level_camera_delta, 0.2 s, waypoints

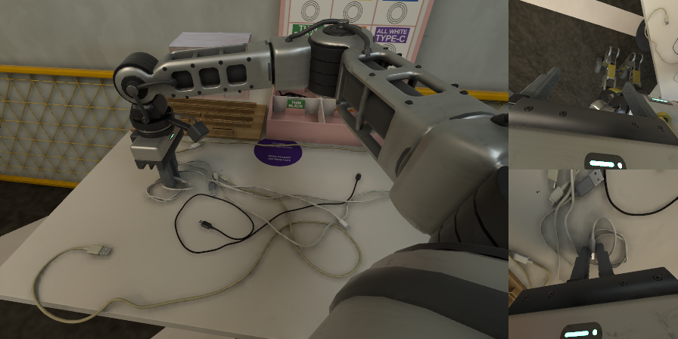R -171 350 362, -1 100 0, -9 0 -100, 15. L -377 -49 -146, 0 100 0, 77 0 64, 110. Base. Head -40 42. Camera 363, 0 67 74, 100 0 0

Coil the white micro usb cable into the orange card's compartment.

R500501500500500500501 L500500500 B500500500
